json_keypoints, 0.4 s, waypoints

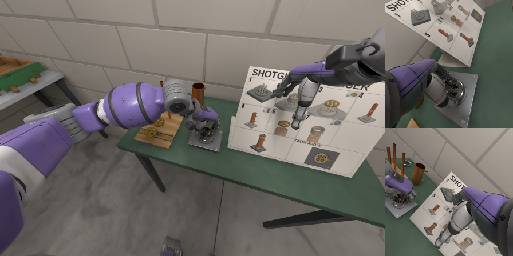R 487 -131 232, 0 0 -100, 96 26 0, 96, tips 15 -12 123, 21 106 124, 4 106 125, -13 107 122. L 496 64 48, 0 0 -100, -71 71 0, 54, tips 15 -13 124, 24 -82 125, 6 -82 125, -11 -44 55. Head 17 50. Camera 172 23 451, 62 19 -76, 29 -96 0
{"right": {"points": [487.2, -131.3, 352.0, 431.0, -146.5, 232.1, 542.9, -116.1, 231.9], "thumb": [15.0, -12.0, 123.1], "index": [21.1, 105.7, 124.2], "middle": [4.0, 106.2, 125.3], "ring": [-12.5, 106.7, 121.6]}, "left": {"points": [495.6, 64.9, 167.6, 469.4, 90.4, 47.4, 521.8, 38.3, 47.7], "thumb": [15.1, -13.3, 124.4], "index": [23.7, -82.3, 125.1], "middle": [6.1, -81.8, 125.4], "ring": [-10.7, -43.5, 55.4]}, "head": [0.299, 0.867]}

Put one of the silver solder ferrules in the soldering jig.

{"right": {"points": [487.0, -131.4, 352.1, 430.8, -146.6, 232.2, 542.8, -116.1, 232.0], "thumb": [14.9, -11.9, 123.1]}, "left": {"points": [494.5, 65.2, 156.7, 473.9, 85.3, 36.6, 515.7, 43.8, 36.9], "thumb": [16.0, -26.1, 122.6], "index": [23.7, -76.6, 125.2], "middle": [6.1, -76.6, 124.4], "ring": [-10.8, -43.6, 55.5]}}
